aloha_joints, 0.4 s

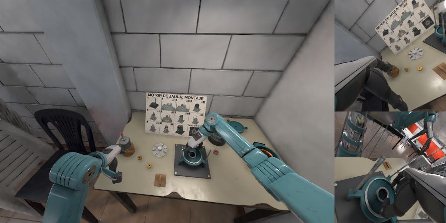R joints 46 21 -37 65 75 -90 -88, 477 -160 854, 0 0 -100, -32 95 0, 25, tips 16 19 106, 16 74 108, 6 43 74. L joints 5 11 -15 144 0 -105 18, 364 190 965, 0 0 -100, -100 0 0, 96, tips 15 12 123, 21 -106 124, 4 -106 125. Torso joints 364. Base. Camera 135 -3 1431, 77 -3 -63, -4 -100 0
[0.081, 0.190, -0.255, 2.510, -0.007, -1.838, 0.314, 1.00, 0.015, 0.012, 0.123, 0.021, -0.106, 0.124, 0.004, -0.106, 0.125, 0.806, 0.373, -0.639, 1.127, 1.308, -1.579, -1.528, 0.26, 0.016, 0.019, 0.106, 0.016, 0.074, 0.108, 0.006, 0.043, 0.074, 0.364, 0.000, 0.000, 0.000]

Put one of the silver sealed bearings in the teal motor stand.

[0.081, 0.190, -0.255, 2.510, -0.007, -1.838, 0.314, 1.00, 0.015, 0.012, 0.123, 0.021, -0.106, 0.124, 0.004, -0.106, 0.125, 0.814, 0.380, -0.634, 1.153, 1.315, -1.598, -1.504, 0.25, 0.016, 0.020, 0.106, 0.016, 0.075, 0.108, 0.006, 0.044, 0.074, 0.364, 0.000, 0.000, 0.000]
